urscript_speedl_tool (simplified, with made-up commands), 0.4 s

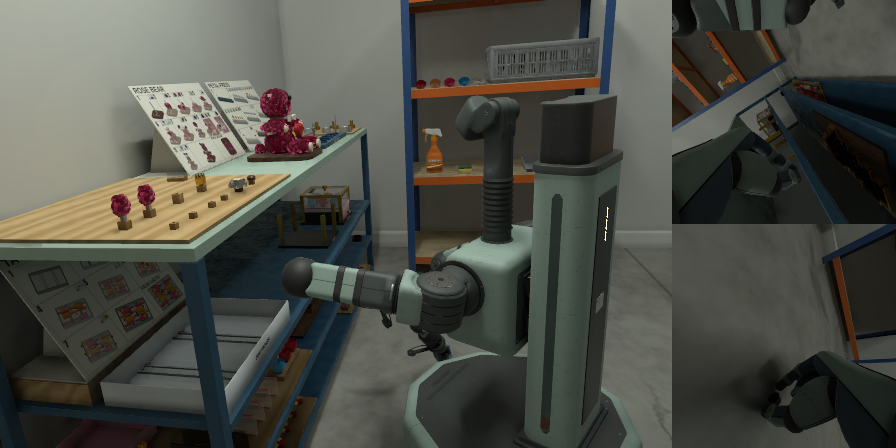R 321 1012 1549, 31 94 -15, 29 6 96, 11, tips 13 22 105, 13 56 105, 6 36 62, -8 34 55. L 0 602 1321, -86 34 38, -39 4 -92, 0, tips 13 -34 105, 14 -42 105, 5 -37 56, -8 -35 50. Base. Camera 1026, -2 28 96, 100 7 0

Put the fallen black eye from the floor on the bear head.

right: speedl(in_tool([0.000, -0.001, 0.000, 0.00, 0.00, 0.00]), a=5)
right: rq_move(239)
right: set_thumb([0.001, 0.016, -0.001])
right: set_index([0.001, -0.010, -0.001])
right: set_middle([0.000, 0.000, 0.000])
right: set_ring([0.000, 0.000, 0.000])
left: speedl(in_tool([0.000, 0.000, 0.000, 0.00, 0.00, 0.00]), a=5)
left: rq_move(255)
left: set_thumb([0.000, 0.000, 0.000])
left: set_index([0.000, 0.000, 0.000])
left: set_middle([0.000, 0.000, 0.000])
left: set_ring([0.000, 0.000, 0.000])
set_base([0.000, 0.000, 0.000])
